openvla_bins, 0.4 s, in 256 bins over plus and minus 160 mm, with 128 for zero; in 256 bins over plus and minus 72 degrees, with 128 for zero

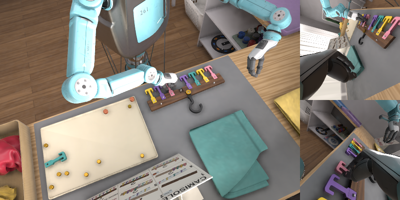R 94 -61 1023, 9 48 87, 94 -33 9, 0, tips 16 37 124, 17 56 126, 7 45 62. L 455 -118 887, 21 83 51, 86 -41 31, 10, tips 15 -34 124, 21 -59 125, 4 -59 125. Base. Camera 880, -5 -49 -87

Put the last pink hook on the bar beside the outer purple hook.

128 128 128 128 128 128 10 125 115 131 127 140 132 128 128 128 128 128 128 128 128 128 28 128 128 128 128 128 128 128 128 128 128 128 128
